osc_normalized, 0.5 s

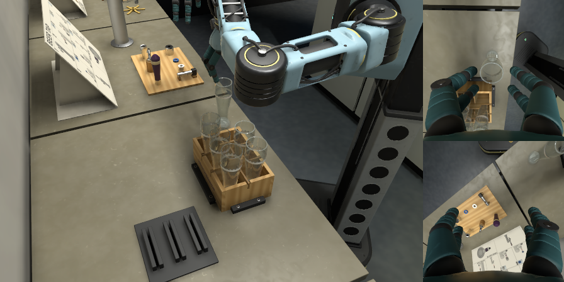R 558 -55 1083, 0 0 -100, 0 100 0, 112, tips 19 -66 131, 19 66 131, -19 66 131, -19 -66 131. L 405 120 985, -1 0 -100, -83 -56 1, 53, tips 19 35 131, 19 -34 131, -19 -35 131, -19 34 131. Camera 265 959 1486, 16 -73 -67, -98 -21 0

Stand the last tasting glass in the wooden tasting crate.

[0.000, 0.000, 0.000, 0.000, 0.000, 0.000, -1.00, 0.000, 0.000, 0.000, 0.000, 0.000, 0.000, 0.000, 0.000, 0.000, 0.000, 0.000, 0.000, 0.006, 0.008, -0.006, 0.000, 0.000, 0.000, 0.05, 0.000, 0.000, 0.000, 0.000, 0.000, 0.000, 0.000, 0.000, 0.000, 0.000, 0.000, 0.000]
